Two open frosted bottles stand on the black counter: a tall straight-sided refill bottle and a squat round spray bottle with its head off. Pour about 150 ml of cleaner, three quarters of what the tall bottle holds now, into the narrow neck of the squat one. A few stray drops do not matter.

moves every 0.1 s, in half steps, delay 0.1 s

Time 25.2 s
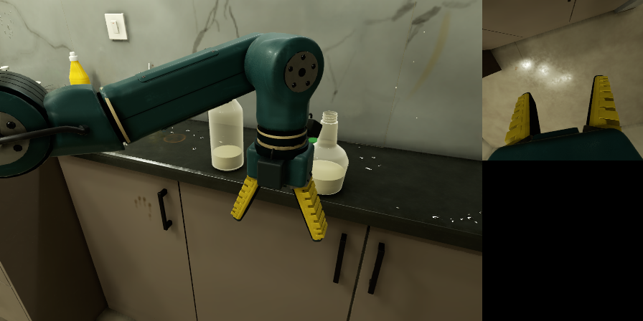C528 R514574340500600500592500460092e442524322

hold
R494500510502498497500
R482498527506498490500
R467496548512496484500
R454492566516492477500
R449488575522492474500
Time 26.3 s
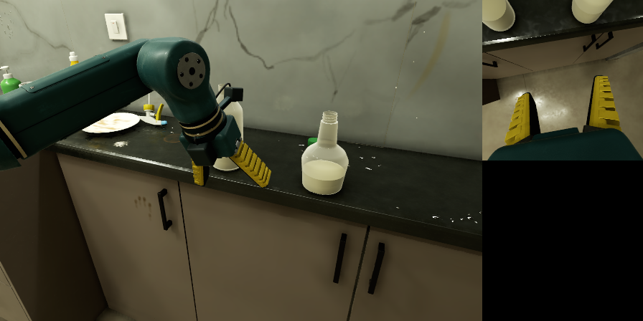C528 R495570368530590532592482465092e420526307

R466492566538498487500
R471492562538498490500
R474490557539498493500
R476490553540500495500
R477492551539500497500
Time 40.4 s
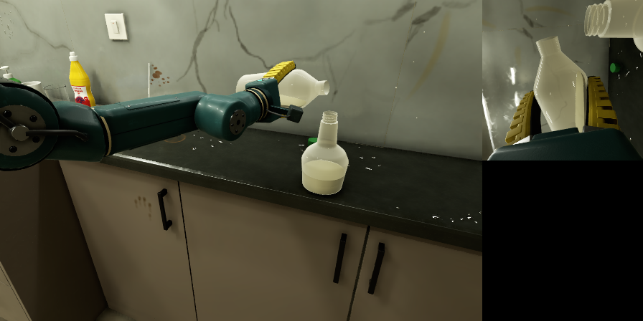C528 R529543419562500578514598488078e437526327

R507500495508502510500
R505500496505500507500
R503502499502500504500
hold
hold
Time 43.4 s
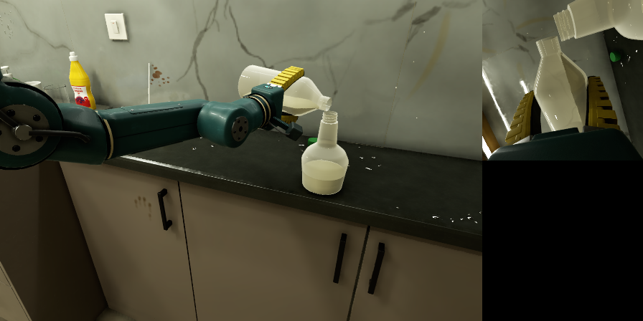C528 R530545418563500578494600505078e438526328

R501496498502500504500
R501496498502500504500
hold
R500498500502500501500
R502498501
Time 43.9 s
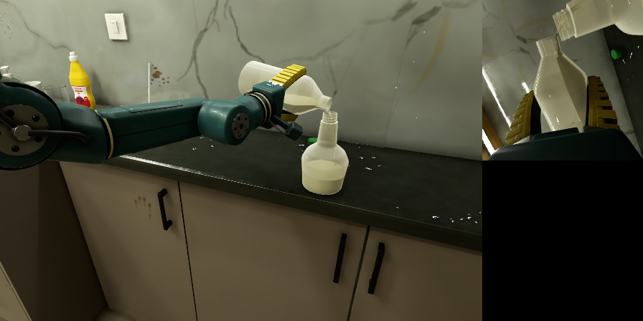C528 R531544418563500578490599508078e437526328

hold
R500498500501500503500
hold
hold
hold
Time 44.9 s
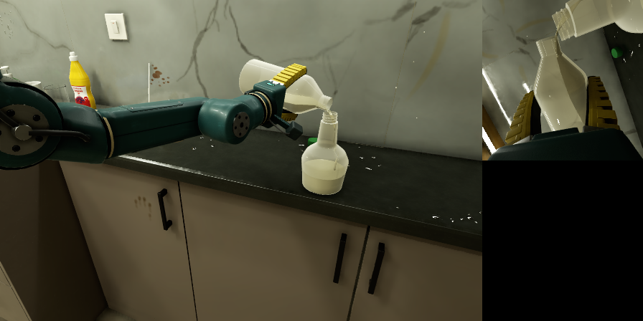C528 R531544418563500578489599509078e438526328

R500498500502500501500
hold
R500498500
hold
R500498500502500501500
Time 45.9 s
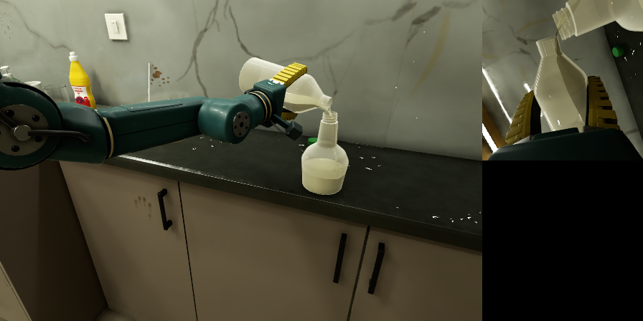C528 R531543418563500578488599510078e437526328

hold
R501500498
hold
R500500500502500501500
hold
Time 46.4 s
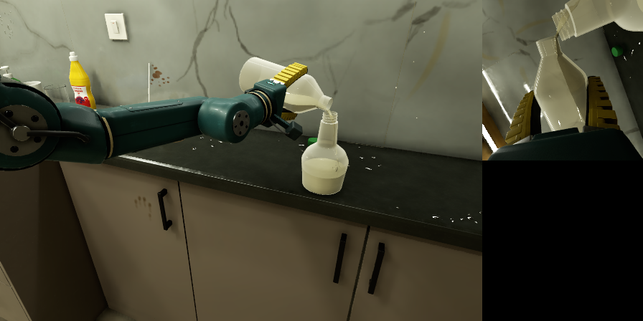C528 R531543418563500578487599511078e437526327

R500498500
hold
hold
hold
hold
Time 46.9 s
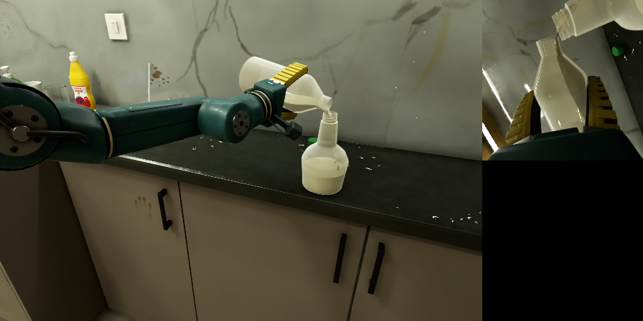C528 R531543418563500578486598511078e437526327

hold
hold
R500498500502500501500
hold
hold
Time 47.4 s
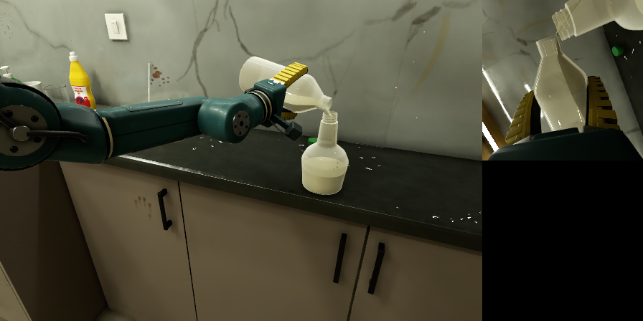C528 R531543418563500578486598512078e437526327

R502498501
R502498501501500503500
hold
R501498498502500501500
R501496498503500502500
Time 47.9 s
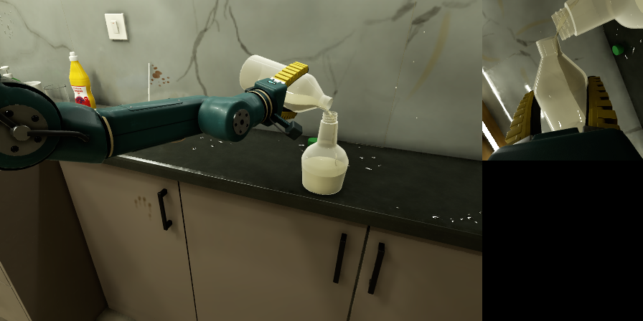C528 R531543418563500578485598512078e437526327

hold
hold
R500498500501500503500
hold
hold
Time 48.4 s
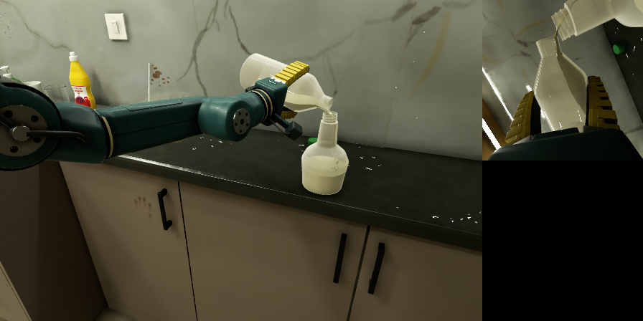C528 R531542417563500578483598514078e437526327

R502498501502500501500
hold
hold
R500498500502500501500
hold
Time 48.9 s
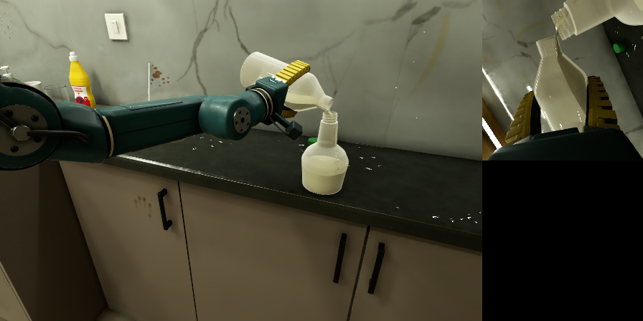C528 R531542417563500577482597514078e437526327

R500498500502500501500
R500498500
R500498500501502503500
hold
R500498500502500501500
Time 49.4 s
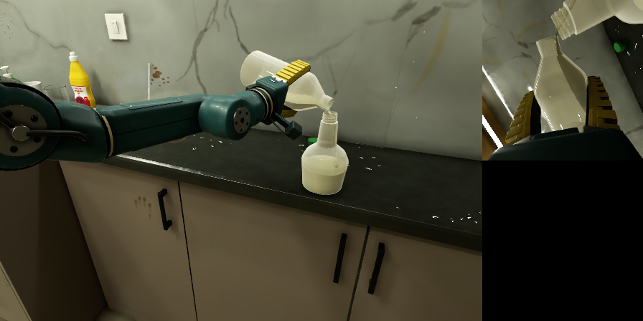C528 R531542417564500577481597516078e437526327

R503498499502500501500
R503498499501500503500
R501496498502500504500
hold
R500498500502500501500
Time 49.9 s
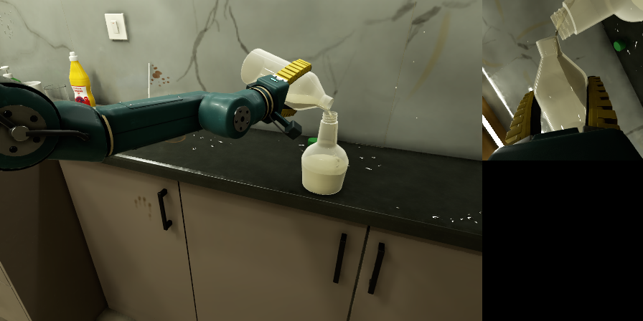C528 R532541417564500577479596517078e437526327

R502498501502500501500
R500498500503500502500
R501498498
R501498498501500503500
R502498501502500504500
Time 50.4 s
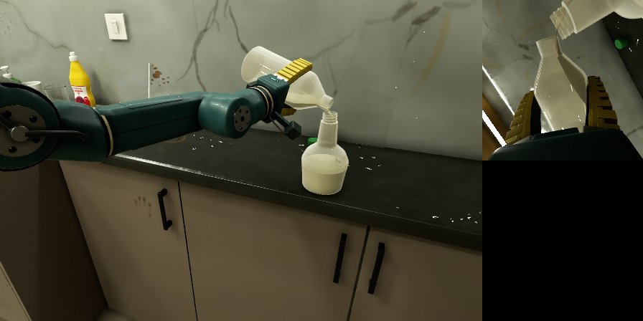C528 R532541417564500577478596519078e437526327

R502496501
R500496500502500501500
R501496498502500504500
R501498498502500504500
hold
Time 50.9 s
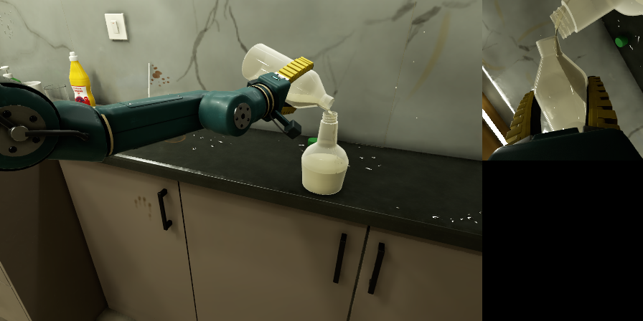C528 R532540417564500577475595520078e437526327

R500502500
R500504500498500496500
R499506502493500492500
R496510502491500488500
R494512503486498485500
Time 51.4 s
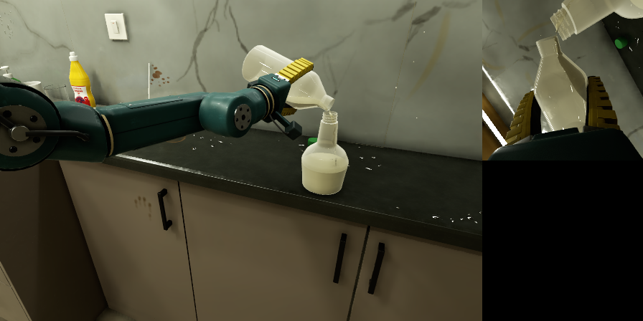C528 R532541417564500577476595520078e437526327

R493514505482498480500
R492510507482498476500
R489506507482498476500
R490502506483498478500
R492498507485498482500
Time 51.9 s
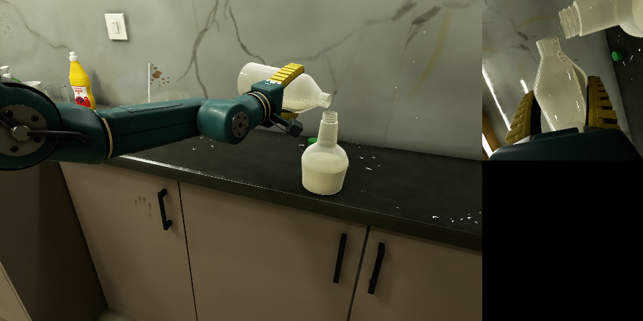C528 R530544418563500578497600503078e437526327

R495498504
R497498501497500498500
hold
hold
hold
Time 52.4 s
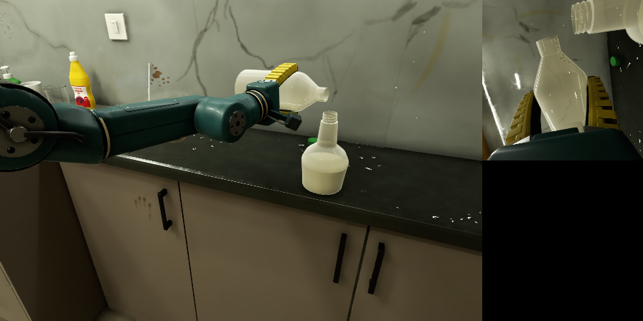C528 R528544419562500579505600495078e436526327

hold
hold
hold
hold
hold
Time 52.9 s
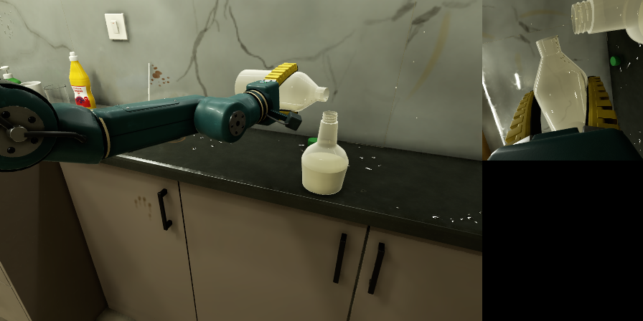C528 R528544419562500579505600495078e436526327

hold
hold
hold
hold
hold
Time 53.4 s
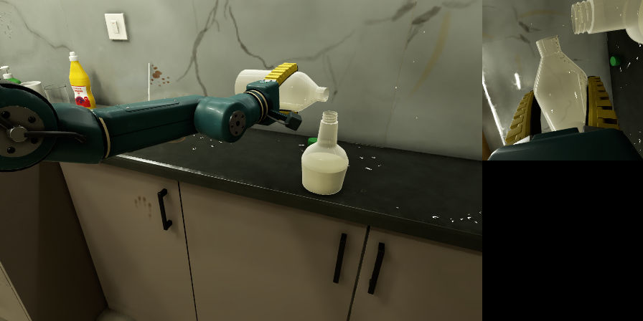C528 R528544419562500579505600495078e436526327

hold
hold
hold
hold
hold
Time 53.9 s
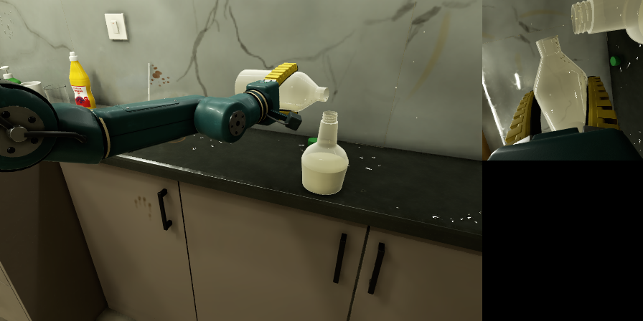C528 R528543419562500579505600495078e436526327

hold
R495498501496498495500
R488498505493498489500
R479496508488496481500
R471492511484494477500
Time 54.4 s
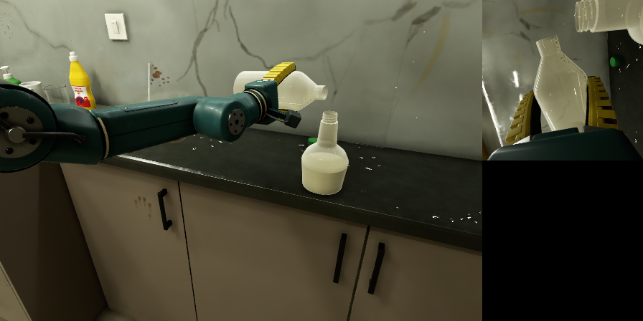C528 R527543419561500579510599492078e436526327

R467494513480492475500
R464496514481492473500
R463496516482492471500
R461498515482492471500
R460498516482492471500
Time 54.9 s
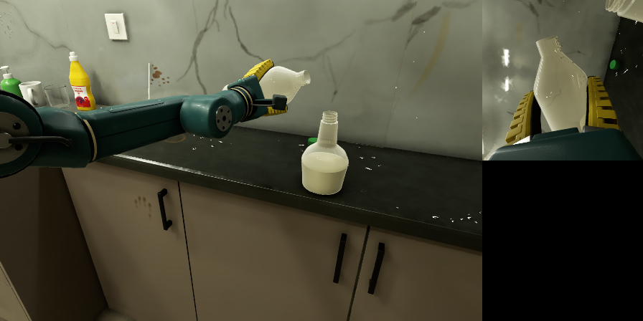C528 R519542422556500583532592478078e433527324

R460502514481492473500
R460504514482492471500
R461504515483492469500
R463508516483492469500
R466508515484492472500
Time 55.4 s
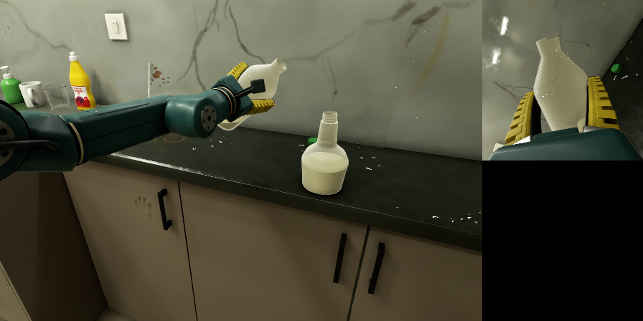C528 R508542426549500587561571466078e430527321

R466508515484492472500
R465510512485492470500
R468510511486494469500
R471512511486494469500
R475512511486494469500
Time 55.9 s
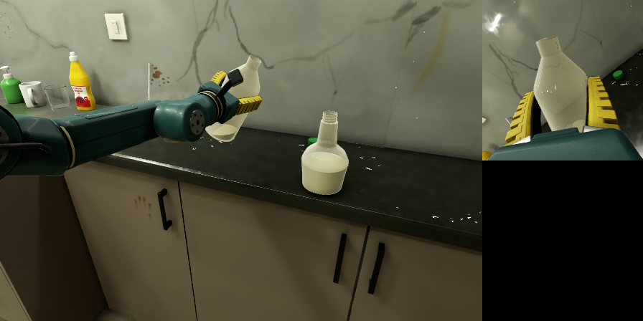C528 R499545430543500590581545461078e429528320

R476516509486494469500
R478518510486496469500
R482522508485496470500
R484528507487496471500
R485534505491496476500
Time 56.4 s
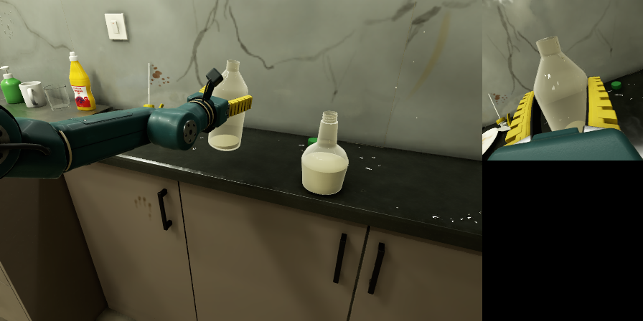C528 R493549432539500592591516461078e429528320

R488542505494498487500
R494548503
R497540501
R500524500
R503514499
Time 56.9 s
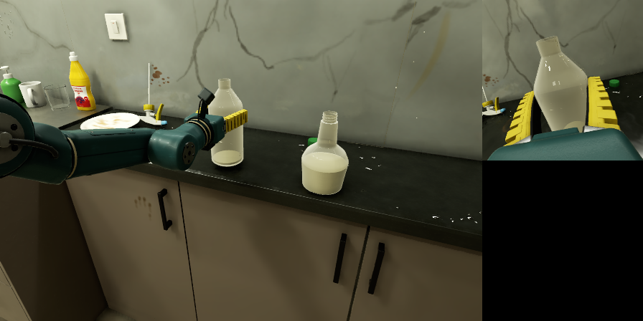C528 R490561433538500593593500462078e430528324

R503510499
R500506500
hold
hold
R500502500500500500514
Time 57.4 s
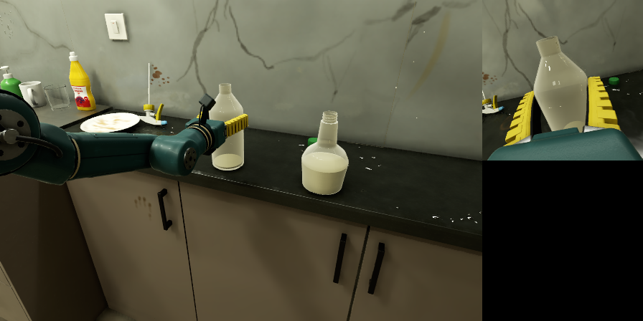C528 R491563433538500593593500462078e431527325

hold
hold
hold
hold
hold
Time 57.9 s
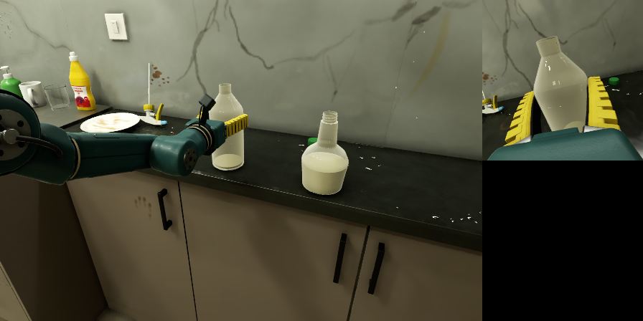C528 R491563433538500593593500462078e431527326

hold
hold
R499500497
R493500484
R487500467
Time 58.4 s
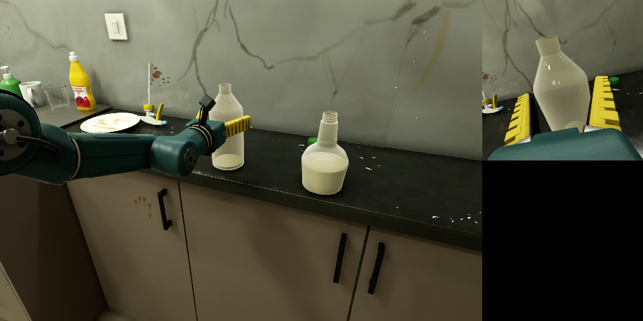C528 R490564433538500593593500462092e431528325

R477502445
R471500430
R467500421
R469500422
R475500439
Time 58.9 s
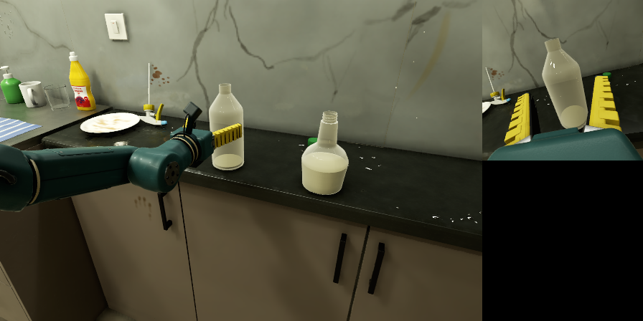C528 R484564417538501593593500462092e424528309

R482498459
R492498482
hold
hold
hold
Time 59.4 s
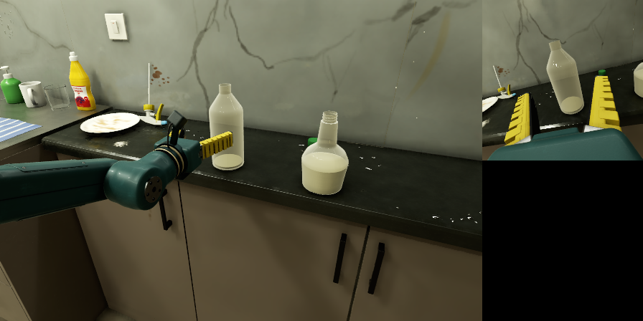C528 R480563407538500593593500462092e421527300

hold
hold
hold
hold
hold
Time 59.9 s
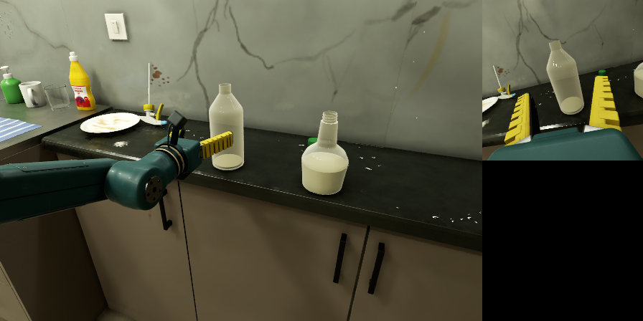C528 R480564407538500593593500462092e421527300

hold
hold
hold
hold
hold
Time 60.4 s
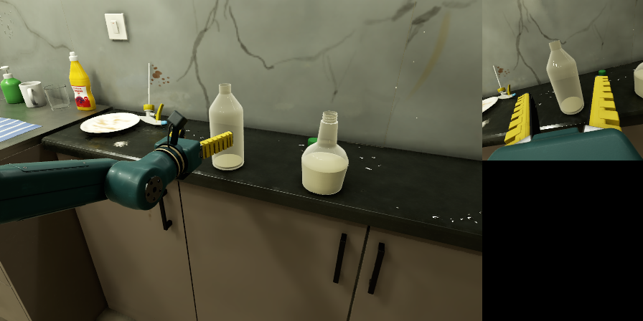C528 R480564407538500593593500462092e421527300

hold
hold
hold
hold
hold
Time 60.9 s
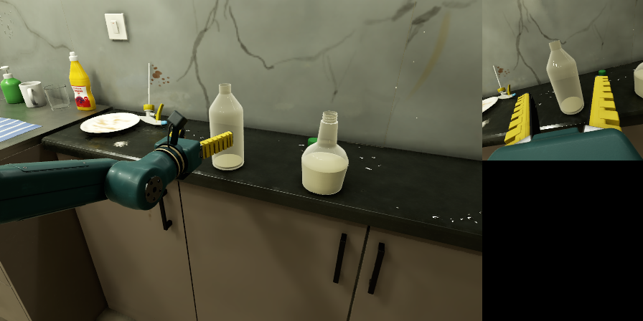C528 R480564407538500593593500462092e421527300

done
